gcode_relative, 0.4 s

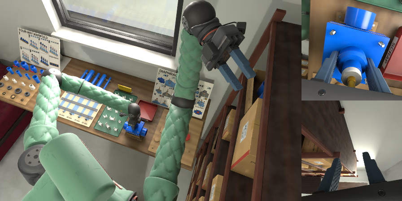R 423 -305 1091, -63 -76 -13, 4 -20 98, 40. L 618 142 109, 0 0 -100, 100 9 0, 49. Base. Camera 46 -250 1482, 49 23 -84, 44 -90 1

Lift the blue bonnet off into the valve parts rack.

T1 G91 G1 X0.0 Y0.2 Z0.0
T2 G91 G1 X0.0 Y0.1 Z48.1 A0.0 B0.0 C0.0 S40.2
